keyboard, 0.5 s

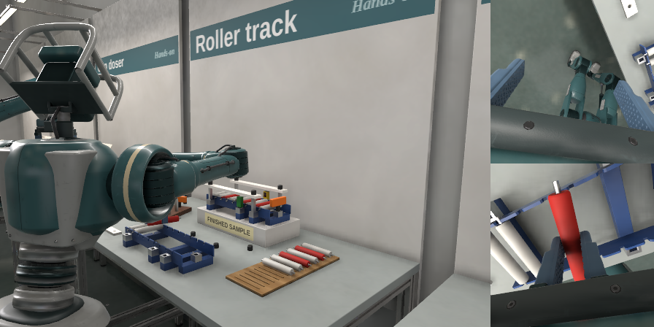R -288 359 1220, 0 100 0, 53 0 -85, 21. L -680 130 1277, 1 100 0, 100 -1 0, 110. Base. Camera 468, 0 13 99, 100 -1 0

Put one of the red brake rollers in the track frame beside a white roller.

R> a38 f26 w29 q9 x21
